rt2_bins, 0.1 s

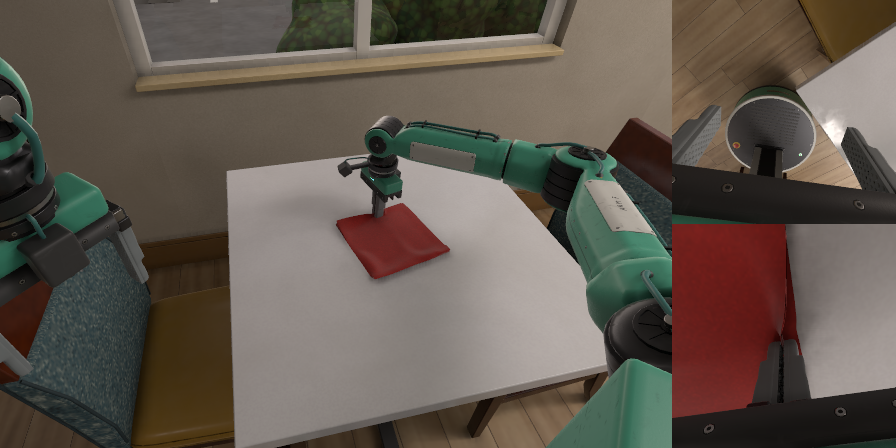R 569 -623 778, 1 1 -100, 86 -50 0, 2. L 567 17 1112, 0 0 -100, 0 -100 0, 110. Camera 242 79 1428, 40 -62 -67, -84 -54 0

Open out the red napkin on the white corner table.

0 134 125 128 128 128 128 255 128 128 128 128 128 128 0
